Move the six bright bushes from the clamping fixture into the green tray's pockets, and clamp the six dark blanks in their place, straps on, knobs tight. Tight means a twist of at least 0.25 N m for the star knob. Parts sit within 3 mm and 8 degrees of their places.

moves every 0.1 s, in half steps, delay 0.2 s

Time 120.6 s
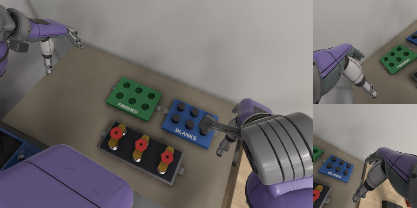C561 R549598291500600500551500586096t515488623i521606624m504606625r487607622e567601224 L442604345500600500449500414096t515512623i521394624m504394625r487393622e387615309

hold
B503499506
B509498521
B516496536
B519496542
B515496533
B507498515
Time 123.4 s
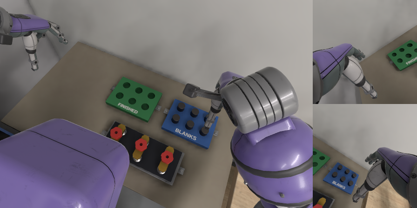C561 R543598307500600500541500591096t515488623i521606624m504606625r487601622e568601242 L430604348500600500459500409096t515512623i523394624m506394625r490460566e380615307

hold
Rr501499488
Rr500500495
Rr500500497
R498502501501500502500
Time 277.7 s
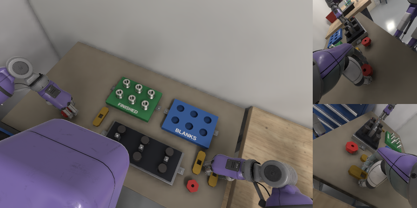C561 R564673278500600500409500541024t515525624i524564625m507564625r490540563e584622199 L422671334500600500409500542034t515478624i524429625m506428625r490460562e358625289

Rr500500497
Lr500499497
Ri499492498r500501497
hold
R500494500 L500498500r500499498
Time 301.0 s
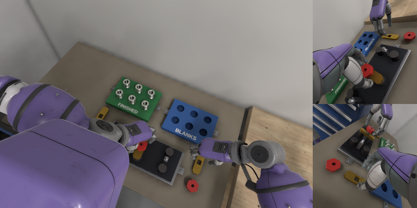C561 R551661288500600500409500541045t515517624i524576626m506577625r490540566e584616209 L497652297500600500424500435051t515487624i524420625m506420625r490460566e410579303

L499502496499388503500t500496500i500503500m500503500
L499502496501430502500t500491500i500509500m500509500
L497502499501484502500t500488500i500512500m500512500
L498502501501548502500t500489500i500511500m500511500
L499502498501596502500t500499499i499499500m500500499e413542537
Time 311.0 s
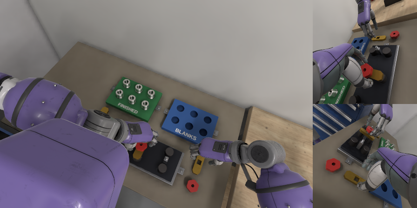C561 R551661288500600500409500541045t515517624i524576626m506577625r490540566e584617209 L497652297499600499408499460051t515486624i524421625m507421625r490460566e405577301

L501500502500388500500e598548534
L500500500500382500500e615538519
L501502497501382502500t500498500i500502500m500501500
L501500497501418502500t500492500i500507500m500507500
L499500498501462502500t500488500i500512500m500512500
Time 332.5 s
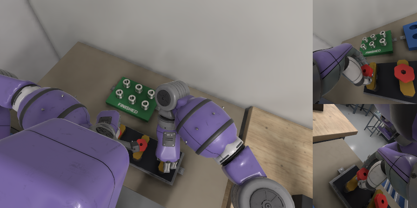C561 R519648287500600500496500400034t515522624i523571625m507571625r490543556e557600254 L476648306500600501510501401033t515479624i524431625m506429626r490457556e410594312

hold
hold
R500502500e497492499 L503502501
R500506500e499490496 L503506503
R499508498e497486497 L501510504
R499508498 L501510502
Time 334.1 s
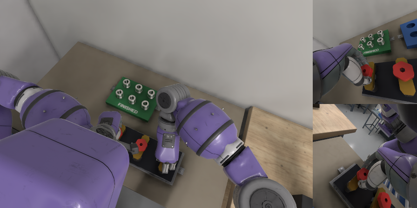C561 R519651287500600500488500401033t515522624i524570625m506571625r490543556e558599253 L477651307500600501501501400032t514478624i524431625m507429626r490457556e409597312

R500500500501614502500r500501500 L496506500500614500500m500516494
R500500500501612502500 L496506500500612500500
R501500502501606502500 L496506500500606500500
R501500502500600500500e545520419 L496506501497602499500e459528484
R501500502500600500500 L497504503497600499500
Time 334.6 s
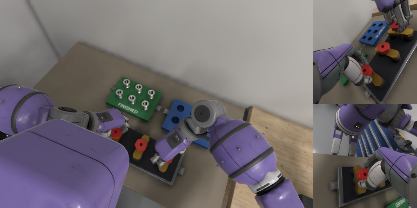C561 R519651287500600500410500457033t515523624i523570625m506571625r490543556e570599238 L476651306499600501416500445032t516478624i524431625m506429625r490457556e383607307

R501500502501598502500 L499504503500598500500
R501500502501600502500e518480420 L499506503500600500500e529538525
R501500502502600499500 L499506503498600501500t500470490
R501500502502596499500 L499504503498596501500
R501500502501588502500e497474460 L501504504500590500500
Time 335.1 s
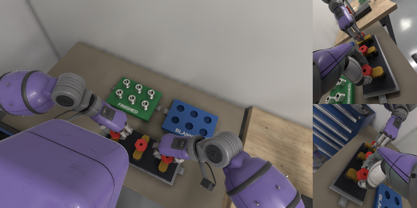C561 R519651287500600499411500546033t515523624i524570625m506571625r490544556e579600217 L476651306500600501405500532032t516478624i524431625m506429625r490457556e381615307

R500502500501580502500e498492484 L503504503500584500500
R500502500500582500500e503508503 L503504501500582500500
R501502502500586500500e501516525 L503504501500586500500e576494519
R501502502500588500500e498516548 L503504501501588502500
R502500499500598500500e484510578 L504504500501600502500
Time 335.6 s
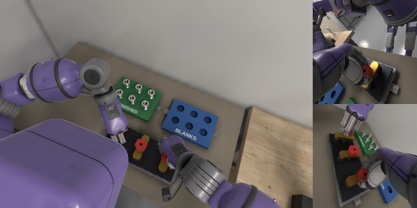C561 R519651287500600500471500596033t515523624i523570625m506571626r490544556e579595209 L475651306501600500458500591032t515478624i524431625m507430625r490457556e397619315

R502500499498610501500e466496604 L504504500501612502500e592472509
R502500499500618500500 L504504500500620500500
R502500499500618500500t502525492i499488497m499486495e431458607 L506504498501618502500t500474493i499513497m500513496e577412482
R500500500499582498500t501511498i499495499m500494498 L506504498501582502500t499489498i499505499m500506499e548402479
R501500497499540498500t500499500i500501500m500501500 L504504499501538502500t499500500i499500500m499500500
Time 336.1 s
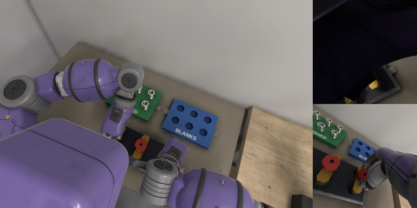C561 R519651287499600500562500578033t515523624i524570625m506571626r490544556e572595231 L475651307501600499552500586032t516478624i524431625m507430625r490457556e419615317

Ri500501500 L504504499500512500500t499501500i499499500m499499500e507486495
Rt500499500i500501500m500501500 Lt499501500i500498500m500498500
Rt500499500i500502500m500502500 Lt499502500i500498500m500498500
Rt500496500i499504500m500504500 Lt499504500i500496500m500496500
Rt499491500i499509500m500507500r500498504 Lt499508500i500491500m500493500r500502505
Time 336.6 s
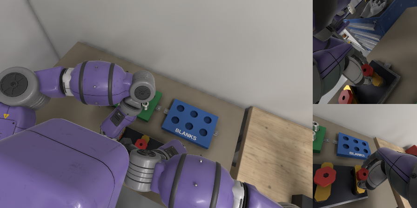C561 R519651287500600500582500558038t516520625i524573626m506573626r490544556e565591240 L476652307500600500573500568038t516481625i524428626m506427625r490457556e426602314

Rt499493500i500506500r500499505 Lt499505500i500493500r500501505
Rt500497500r500499505 Lr500501505
Rr500499505 Lr500501505
R500500500500470500500r500499504e518502476 L500498500500468500500t500499500r500501505e485482495
R500498500500422500500r500499504 L500496500500420500500
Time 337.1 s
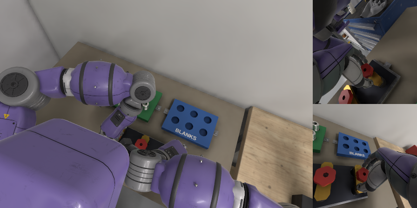C561 R519651287500600500582500558052t515513625i524580626m506580626r490542561e565591240 L476652307500600500573500568052t515487625i524420626m506420626r490459562e426602314

R499498498501390502500 L498496501500390500500e429494500
R499500498501384502500 L497498499499386498500
R502498499500386500500e550556403 L498498501499386498500
R502498499500396500500 L498498501499396498500
R501500502501402502500e521536449 L497500499499402498500
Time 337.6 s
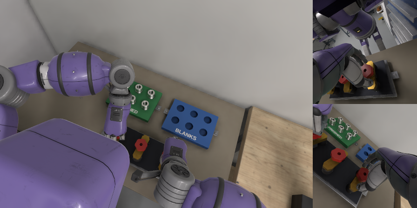C561 R519651287500600499515501599052t515513625i524580626m506580626r490541566e577599223 L476651307500600501502499600051t515486625i524420626m506420626r490460566e413600314

R503500501501402504500 L500500500499402498500e408516479
R503500501501402502500 L500500500499402498500
R501500502501402502500e503550529 L498500501499402498500
R499500503501400502500 L498498501499400498500
R500502500501402502500 L500498500499400498500i500501500e447466459
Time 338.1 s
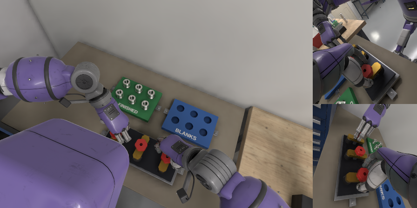C561 R519651287501600500431501573052t515513625i524580626m506580626r490541566e582609212 L476652306500600501422499563051t515486625i524420626m506420626r490460566e390601309

R500500500500408500500 L499500498499408498500
R500500500500412500500 L499500498499414498500e478482478
R501502502500416500500 L500500500500418500500e490508497
R501502502499418498500 L500500500500418500500e506516510
R500502500499414498500 L500500500502412499500e522516522
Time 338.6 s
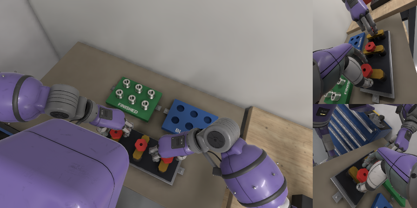C561 R519651287499600501400499496052t515513625i524580626m506580626r490541566e579617227 L475651306500600500401500483050t515486625i524421626m506420626r490460566e378595300

R498500501499408498500e456494573 L501500502502408499500e550516534
R498500501499394498500 L503500501500394500500e585510546
R501500502501384497500e444460570 L503500501500384500500
R501502502501378497500e439426557 L502500499500376500500
R502498499501396497500t500505500i500495500m500495500e446422539 L500498500501394502500t500495500i500505500m500505500
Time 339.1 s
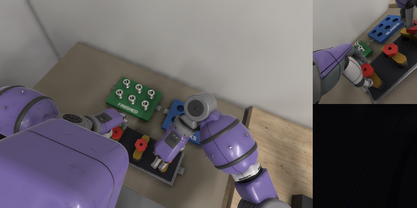C561 R519651287498600500439499421052t515513625i524580626m506580626r490541566e569617246 L476652306500600499450499414050t515486625i524421626m506420626r490460566e387599307

R500498500501438497500t500510500i500490500m500489500e467452520 L499498498501438504500t500490500i500511500m500510500
R500500500501496497500t500512500i500488500m500487500e492468497 L500500500501496502500t500488500i500513500m500512500
R500500500499560498500t500511500m500494500e515468473 L500502500501558502500t500490500i500507500m500507500
R500498500499604498500t500503499i500498499m500498499 L499502498501602502500t500493498i499504498m500503498r500500499
R500500500500616500500t503514496i499493498m500492497r500500498 L497502497500616500500t500481494i498508497m500508496r500500497e377550478
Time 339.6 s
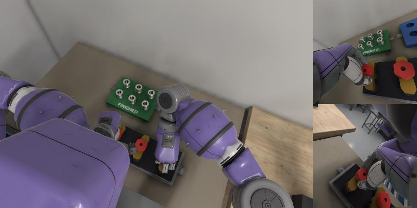C561 R519651287499600500485500401036t514520625i524571626m506571626r490541566e559603254 L476651307501600500498500400035t516479625i524430626m506428626r490460566e408592310

R502500499500614500500t504525492i498488496m499487494r500500497 L497502499500614500500t501472490i498515495m499514494
R501498497500608500500t505531490i498485496m499485494r500500497 L497500499500608500500r500500497
R501498497500600500500r500500497e545500419 L500500500500600500500t500472491i498517496m500516495r500500497
R501498497501598502500i498485496m500485495r500500497 L500500500499598498500
R501498497501600502500r500500497 L500500500499600498500m500515495r500500497
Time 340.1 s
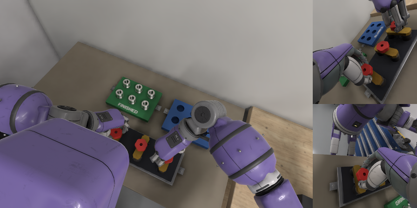C561 R519651287501600500408501460033t514522624i524570625m506570625r490541563e571602238 L476652306499600500415499447032t517476624i524429625m506428625r490459562e381604306

R501498497501598502500i498484496r500500497e528506420 L500500500499598498500e513542516
R499498498501600502500 L500500500497600499500r500499497e535550529
R499498498500602500500t506530491r500501497 L500500500498602501500
R499498498501596502500 L500500500500596500500
R499498496501588502500e499478464 L502500499500586500500r500499498
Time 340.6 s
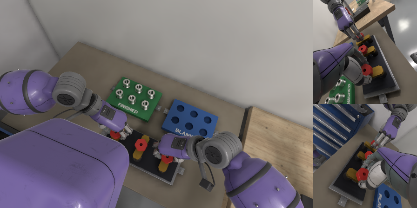C561 R519651287501600500412501548033t514522624i525570625m506570625r490541558e579601217 L475652306500600500407500536032t516477624i524430625m506429625r490459558e381614307

R499498496500584500500t506530490r500501499e500494485 L502500499500584500500
R497498497500584500500e503510507 L502500499498586501500
R497500497500588500500e501516530 L502500499498588501500e580494518
R497500499502592499500e496516555 L502500499501592502500
R497500499502606499500e482510589 L501500497503604501500
